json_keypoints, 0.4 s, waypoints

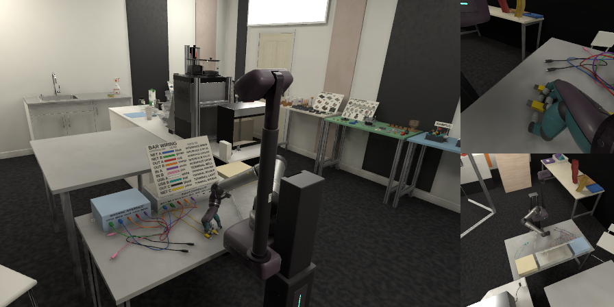R 359 45 -3, -47 -6 -88, -13 99 0, 12, tips 17 28 106, 18 66 108, 6 44 74, -10 40 66, -21 39 59. Base. Camera -656 796 901, 73 -59 -34, -62 -78 4
{"arm": {"points": [414.9, 51.5, 103.0, 361.0, 28.8, -3.0, 356.8, 60.2, -2.8], "thumb": [17.2, 28.3, 106.2], "index": [17.6, 66.3, 108.2], "middle": [6.2, 43.6, 74.2], "ring": [-9.9, 40.5, 66.1], "little": [-21.1, 38.8, 59.3]}, "base": [0.0, 0.0, 0.000]}

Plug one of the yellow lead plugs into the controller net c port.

{"arm": {"points": [414.6, 50.8, 102.5, 360.6, 29.8, -3.5, 356.8, 57.7, -3.4], "thumb": [17.3, 32.9, 107.1], "index": [17.7, 61.4, 108.1], "middle": [6.2, 43.7, 74.4], "ring": [-9.9, 40.6, 65.4], "little": [-20.9, 38.9, 58.6]}, "base": [-0.1, -0.6, 0.000]}
